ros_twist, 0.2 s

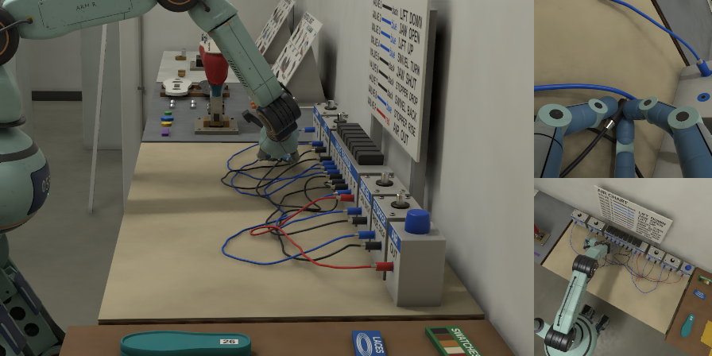R 573 308 806, 9 81 -58, 92 17 37, 9, tips 0 -14 146, 8 5 144, -11 9 145. Base. Camera 401 -1763 1344, 7 96 -28, 100 -6 2

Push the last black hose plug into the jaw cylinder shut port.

twist: {linear: {x: -0.002, y: 0.002, z: -0.025}, angular: {x: -0.01, y: 0.00, z: 0.05}}
gripper: {position: 0.000}
thumb: {thumb_x: 0.000, thumb_y: 0.000, thumb_z: 0.000}
index: {index_x: 0.000, index_y: 0.000, index_z: 0.000}
middle: {middle_x: 0.000, middle_y: 0.000, middle_z: 0.000}
cmd_vel: {linear: {x: 0.000, y: 0.000}, angular: {z: 0.00}}
